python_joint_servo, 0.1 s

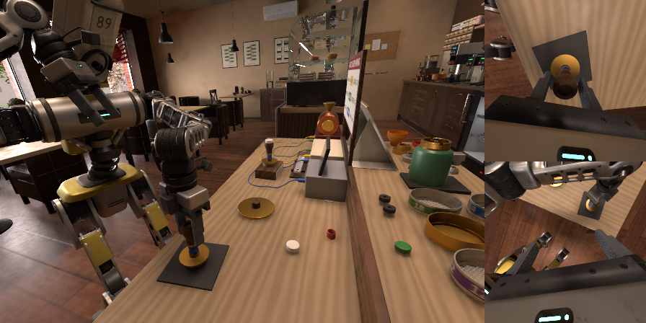R joints 99 33 -52 121 -76 102 38, 331 -56 344, 25 35 -90, 82 -57 0, 110. L joints 76 -4 -68 51 -115 98 137, 539 -22 87, 0 -1 -100, 100 -4 0, 52. Torso joints 330. Base. Camera 899 -241 406, -62 70 -36, 77 64 -6
right.servo_j([1.731, 0.574, -0.913, 2.106, -1.322, 1.774, 0.662])
right.gripper.move(0.110)
left.servo_j([1.333, -0.061, -1.180, 0.886, -2.013, 1.714, 2.400])
left.gripper.move(0.052)
torso.move(0.330)
base.move(0.000, 0.000, 0.000)

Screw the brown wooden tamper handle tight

left.servo_j([1.332, -0.061, -1.181, 0.886, -2.013, 1.712, 2.399])
left.gripper.move(0.012)
